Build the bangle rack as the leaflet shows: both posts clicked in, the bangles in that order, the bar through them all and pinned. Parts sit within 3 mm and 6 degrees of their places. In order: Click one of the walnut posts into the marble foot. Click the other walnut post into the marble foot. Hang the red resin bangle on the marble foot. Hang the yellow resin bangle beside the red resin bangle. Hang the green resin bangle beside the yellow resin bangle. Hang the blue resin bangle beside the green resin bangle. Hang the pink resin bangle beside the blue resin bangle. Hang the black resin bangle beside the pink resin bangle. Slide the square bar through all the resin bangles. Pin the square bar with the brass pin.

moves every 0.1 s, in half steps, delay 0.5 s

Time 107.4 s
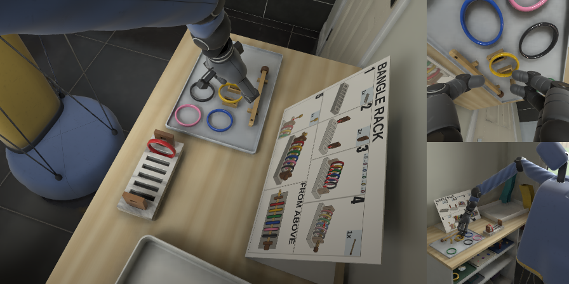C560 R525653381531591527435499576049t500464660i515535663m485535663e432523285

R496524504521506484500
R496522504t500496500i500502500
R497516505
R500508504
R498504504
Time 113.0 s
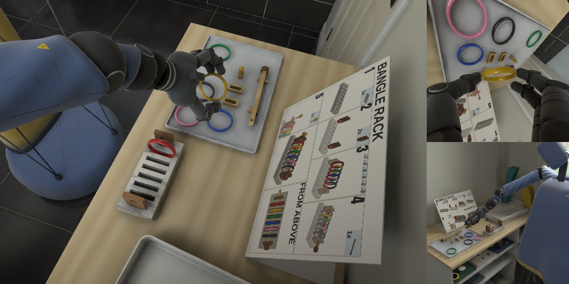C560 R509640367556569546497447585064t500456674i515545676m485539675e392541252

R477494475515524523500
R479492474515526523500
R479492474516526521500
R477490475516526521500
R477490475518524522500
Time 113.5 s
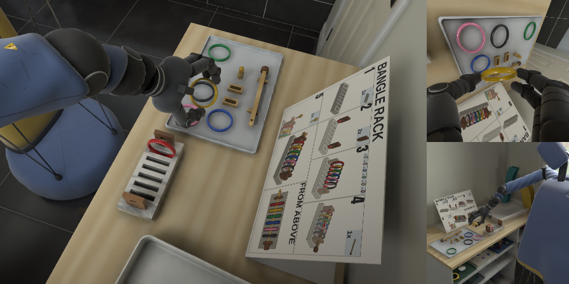C560 R503638361552573544525437573064t500456674i515545676m485539675e385540248

R479490476517524524500e476480490
R479492474515524523500
R479490474516526521500
R478490473516526521500
R477492475515524523500
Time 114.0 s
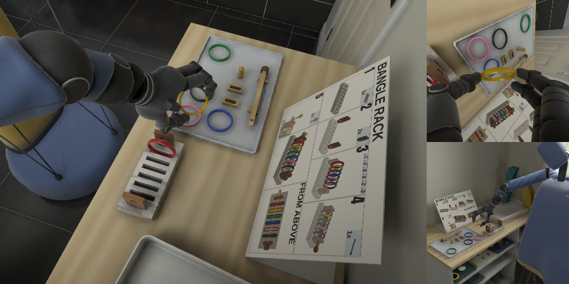C560 R496637352548576544556435551064t500456674i515545676m485539675e377540245

R479492476516524521500
R479492476516526521500
R477490475518526522500e467498490
R479490476517524524500
R479492474515524523500
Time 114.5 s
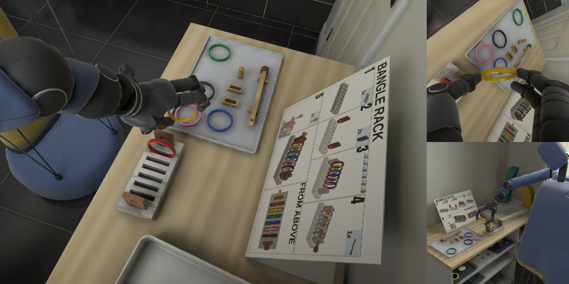C560 R491635345542578546578443525064t500456674i515545676m485539675e370538243

R478496473516526521500
R479490474516526521500
R479490474518524522500
R479492476518524522500
R476498477516524521500
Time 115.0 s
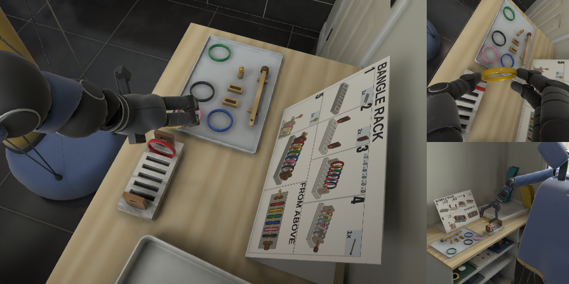C560 R485633338537579549591459497064t500456674i515545676m485539675e363537240

R478512478514522521500
R482526482512520517500
R491538491508512511500e494514499
R498544499
R500546500
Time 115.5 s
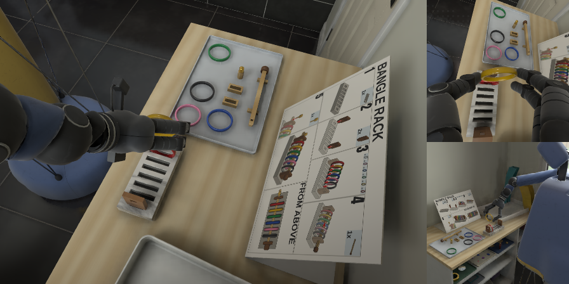C560 R479632330533578553593481470064t500456674i515545676m485539675e354539238

R500546500
R496544503
R496538504
R496524503
R499512502
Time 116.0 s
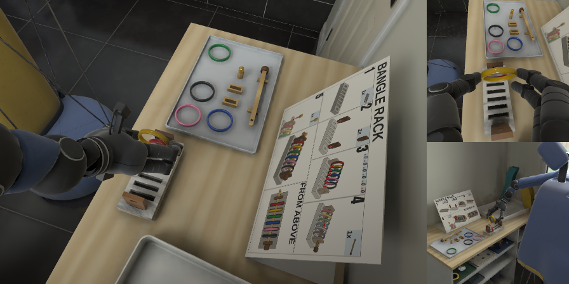C560 R475640326531577556590496456064t500456674i515545676m485539675e351543238

R499502502
hold
hold
R499498502
hold
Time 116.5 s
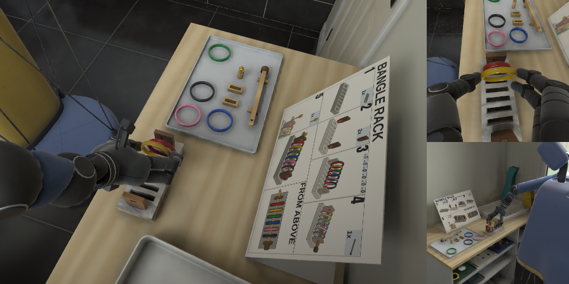C560 R475651326531577556590496456064t500456674i515545676m485539675e352547238

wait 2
R499498502
R500500500
R499502502
R496504503
R496508503e502498501
R497508501
R499508502
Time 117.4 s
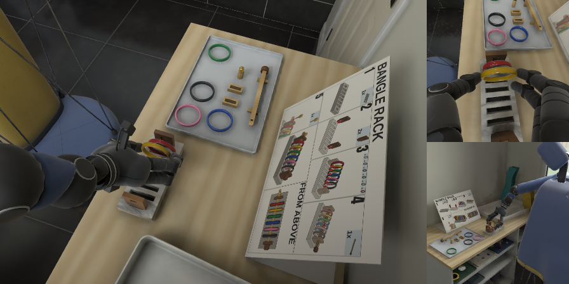C560 R475652326531577556590496456064t500456674i515545676m485539675e352548238

R498510504
R499506502
R499506502
R499504502
R498502504
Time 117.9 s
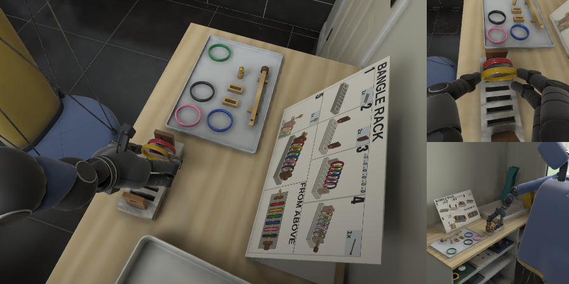C560 R475653325531577556590496456064t500456674i515545676m485539675e353547238

hold
hold
hold
R499498502t500504499i500494499
Rt500501500i500498500
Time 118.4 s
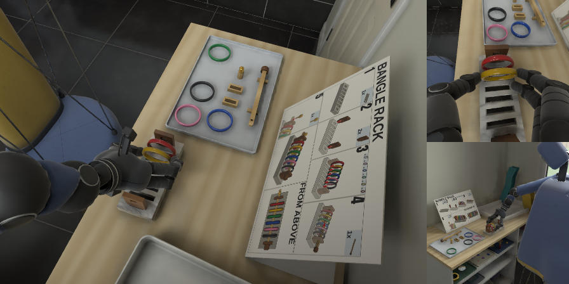C560 R475656325531577556590496456063t500456674i515545676m485539675e353549239

Rt500499501i500501501m500501501
Rt500498502i500502502m500503503
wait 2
Rt500497501i500502500m500506502
Rt500494501i500505500m500513502
R498500504t500493500m500517502
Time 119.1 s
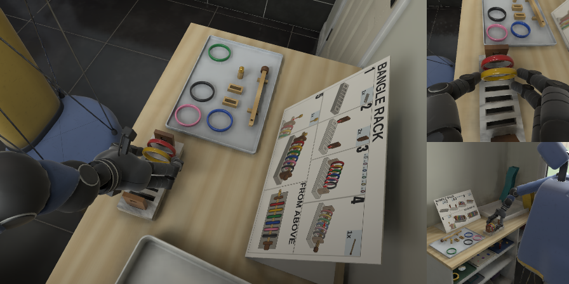C560 R475656325532577556590495456065t500455675i515547677m485539675e353549239

Rt500495500i500503500m500520502
Rm500518501
Rm500503500
Rt500498500i500501500m500497499
R498494504
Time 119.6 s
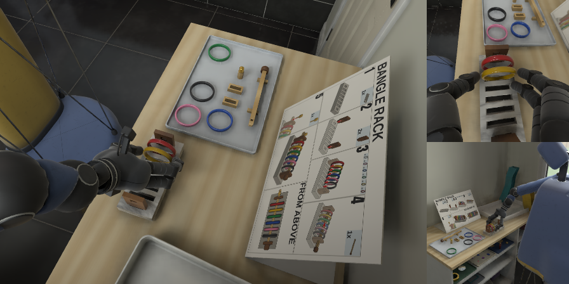C560 R475656325532577556590495456073t500450677i515551678m485541677e353549239

R499494502m500497500
R499492502i500501500
R499488502
R499482502
R498474504
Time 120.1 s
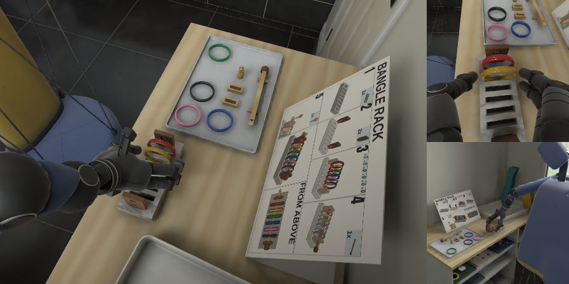C560 R475656325531577556590496456086t500446677i515552678m485556678e353549239

R498470504
R498472504
R499478502
R502486501
R501492503
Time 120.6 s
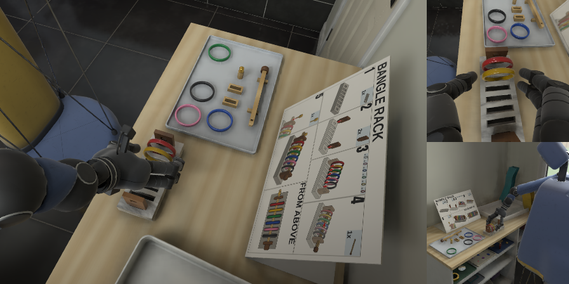C560 R475654325531577556590496456086t500445677i515553678m485554678e353548238

hold
hold
hold
R499490502
R499480502
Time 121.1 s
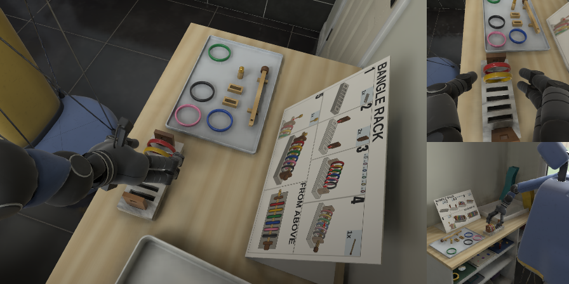C560 R475649325531577556590496456086t500445677i515553678m485554678e351546238

R499466502
R501454507498498499500e498478499
R506446519496492498500t500504500i500497500m500498500
R513448536493482496500t500503500m500497500
R521468551488474496500i500498500m500498500
R525490562485468495500t500505500i500496500m500495500
R527502567485466495500t500504500i500496500m500495500e594478527
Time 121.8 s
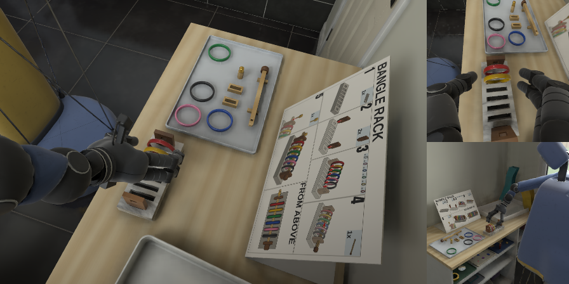C560 R475646325532577556590496456086t500445677i515553678m485554678e351545238

R526504569485464495500t500505498i500495499
R523504570485464495500t500504496i500495496m500495496
R523504570485466495500t500503499i500497500m500497499
R523506570485466495500t500502495i500497495m500497496e597478547
R526506569486466493500t500501500i500499500m500499500
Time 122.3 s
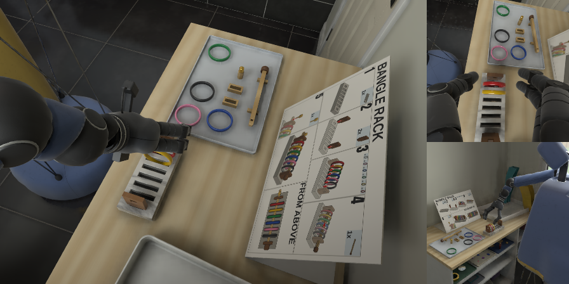C560 R478636333526579555595491470081t500448677i515551678m485552678e363539241

R526504569484466492500t500504500i500497499m500497500
R524506568484466492500t500503495i500496493m500496493e591476559
R527506567485466495500t500503492
R527506567485466495500t500503491i500497492m500494488
R526506569483466494500i500497493m500497493e586474574
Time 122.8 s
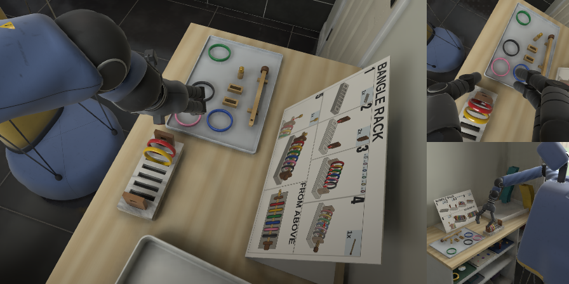C560 R486638353511586550598483507067t500455674i515544676m485544676e389533251

R524502568484466492500t500504495i500496493m500497493
R524500568486466493500t500507495i500496495m500496496
R523500565486466493500t500508496i500496498e572472583
R527506567484466492500i500496499m500496499
R526508569483466494500t500505500i500494500m500495500
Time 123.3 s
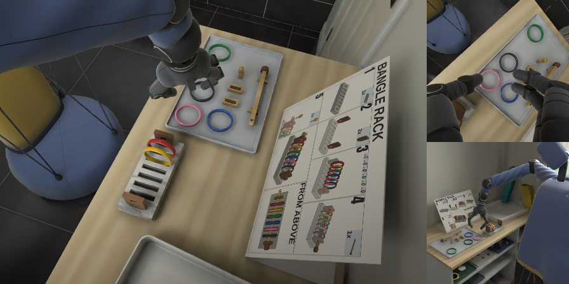C560 R493641370502592540590481540056t500460666i515538667m485538667e414527267

R526506569485466495500t500504500i500495500m500495500e567478598
R523504570486466493500t500505500i500495500m500495500
R521504569484468492500i500495500m500495500
R521506569484466492500i500495500m500495500e551480604
R524504568486466493500t500502500i500495500m500495500
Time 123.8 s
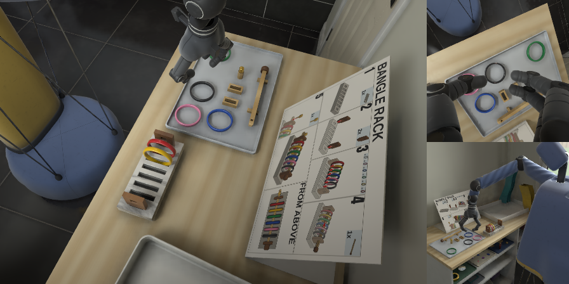C560 R500642385498596528573483566042t500468659i515533661m485533660e435519289

R527506567486466493500t500502500i500495500m500495500
R524518564486468493500t500503500i500495500m500495500e537494606
R518532558487472494500t500503500i500497500
R511544537491484496500t500504500
R505550516t500501499i500498499m500498499
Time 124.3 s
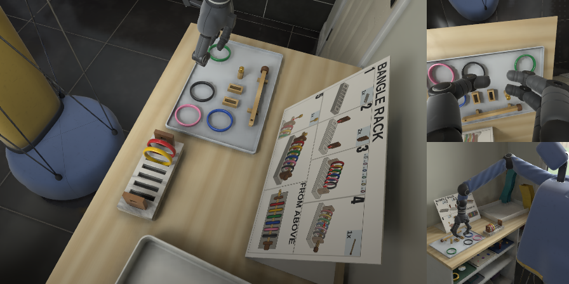C560 R507645405496599512545491589027t500475659i515524660m485525660e451513315

R500550504499498497500t500502500i500499500m500499500
R499542502t500500499i500499499m500499499e507530508
R497530501t500501500i500501500m500501500
R497516501
R497506501m500501501
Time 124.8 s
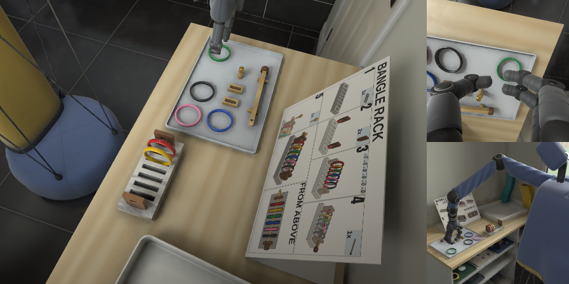C560 R513652419499600500520500598018t500479659i515519660m485519660e460512340

hold
hold
hold
R498500504
R498502504
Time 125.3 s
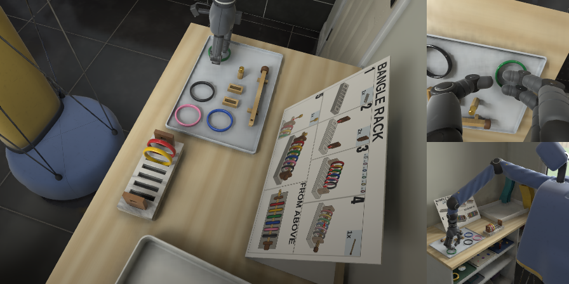C560 R514662419500600500519500598016t500480658i515518660m485518660e462519342

R496508503
R497512501
R496514503
R496512503
R498510504499500502500
R499508502
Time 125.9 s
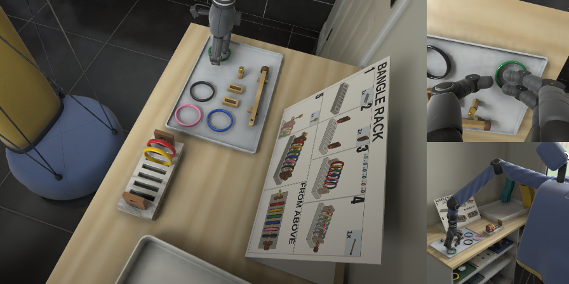C560 R513663419500600500519500598016t500480658i515518660m485519660e462519342

R499506502500500500500
R499504502
R499500502
hold
hold
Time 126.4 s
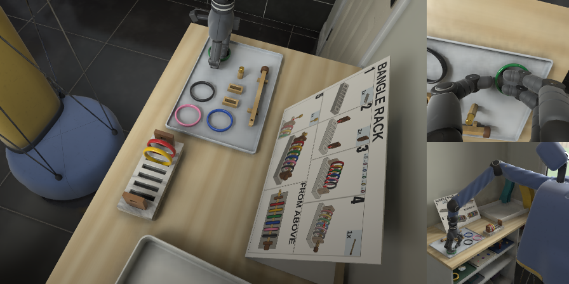C560 R513666419500600500519500598016t500480658i515518660m485519660e462522342

Rt500505500i500495500m500495500
hold
Rm500495500
Rt500499500i500499500m500495500
Rt500500499m500499499
Rt500502498i500498498m500498498
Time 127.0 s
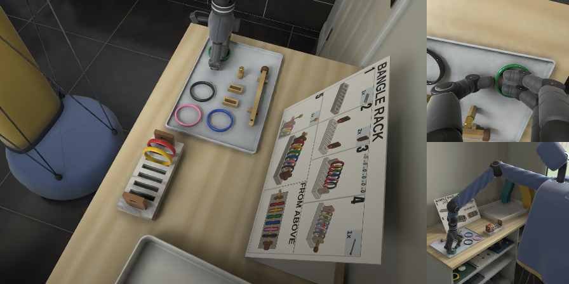C560 R513668419500600500519500598016t500480658i515518660m485519660e462523342

Ri500498499m500500499
Rt500503499i500497499m500499499
hold
R499496502
R499494502m500498499
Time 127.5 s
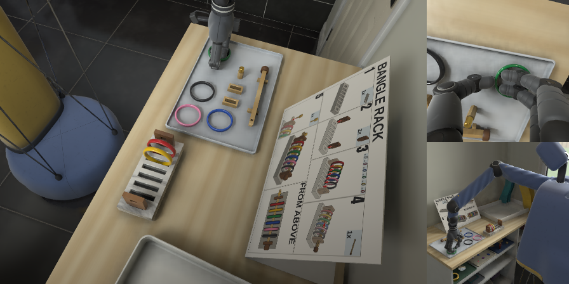C560 R513668419500600500519500598009t500483659i515515660m485514660e462523342

R499492502
R499490502
R499486502
R499482502
R499482502
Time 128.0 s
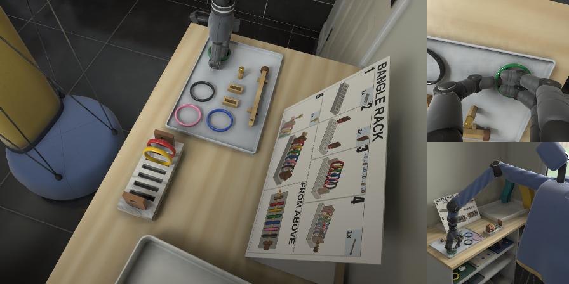C560 R513668419500600500519500598008t500484658i515514660m485514660e462523342

R499482502e499488502
R497482501
R496484503
R496488503
hold
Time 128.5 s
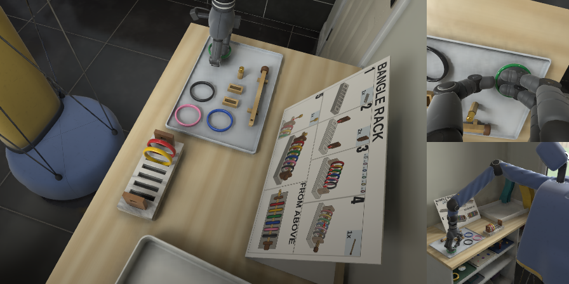C560 R513664419500600500519500598008t500484658i515514660m485514660e462522342

hold
hold
R500496496500496500500
R500494487500492500500
R500492469500482500500
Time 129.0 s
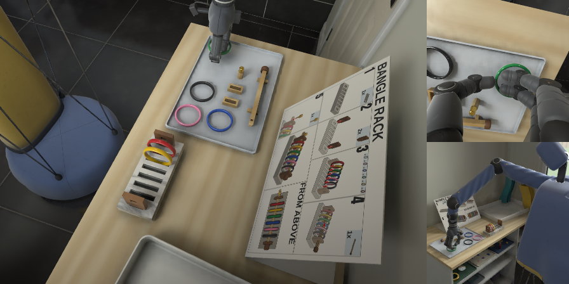C560 R513661419500600500519500598008t500484658i515514660m485514660e462518342

R501492453500474500500
R502486443500468500500e485474468
R502484438500464500500
R503482436500462500500
R505484437500462500500
R515492443500462500500e489478481
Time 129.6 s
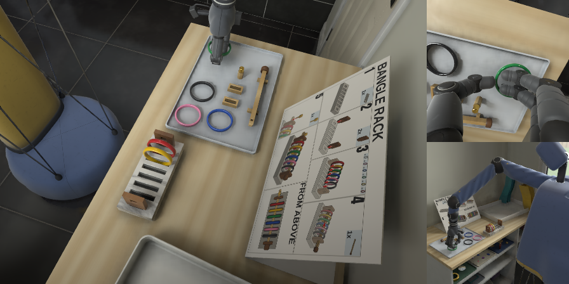C560 R513660416500600500512500599008t500484658i515514660m485514660e461517339

R528498449500462500500e494500481
R538502452500462500500e498522477
R540506451500462500500e498536472
R540502451498462499500e500534478
R537504454498464499500
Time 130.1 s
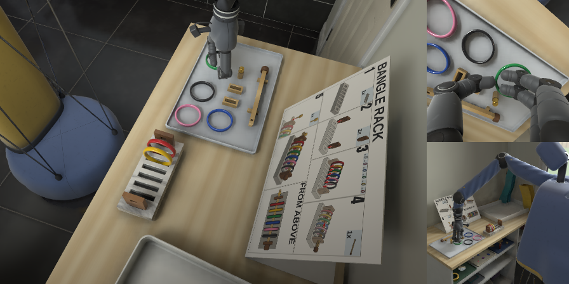C560 R514657399500600500479500598008t500484658i515514660m485514660e456509329

R528512467498474499500e502530492
R516522481498484499500e502546487
R504524491498492499500
R500518496
R499512502
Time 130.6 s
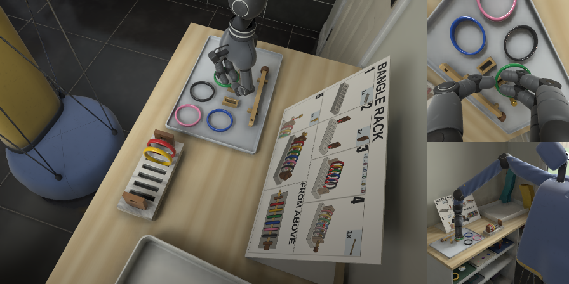C560 R523658385500600500446499584008t500484658i515514660m485514660e454512323

R498508504
hold
hold
hold
R499498502t500501500i500498499m500499500
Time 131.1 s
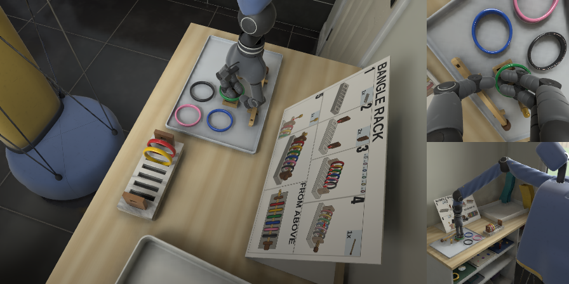C560 R528663379500600500434500575008t500484658i515514660m485514660e454519321

Rt500499500i500499500m500499500
Rt500498500i500502500m500502500
Rt500497500i500503500m500503500
Ri500504500
Rm500502500
Rt500499500
